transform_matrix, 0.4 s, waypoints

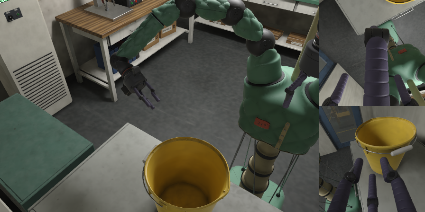R 512 -397 330, 25 92 -31, 91 -12 40, 35. L 490 73 572, 0 0 -100, 0 -100 0, 102. Camera 1070 87 997, -57 -46 -68, -61 79 -3
right matrix: -0.332 0.908 0.255 0.512 0.386 -0.115 0.915 -0.397 0.861 0.402 -0.313 0.330; gripper: 0.035
left matrix: 1.000 0.000 -0.002 0.490 0.000 -1.000 0.002 0.073 -0.002 -0.002 -1.000 0.572; gripper: 0.102

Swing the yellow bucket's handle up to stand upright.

right matrix: -0.113 0.853 0.509 0.550 0.163 -0.489 0.857 -0.386 0.980 0.180 -0.084 0.272
left matrix: 1.000 0.000 -0.001 0.490 0.000 -1.000 0.001 0.073 -0.001 -0.001 -1.000 0.572
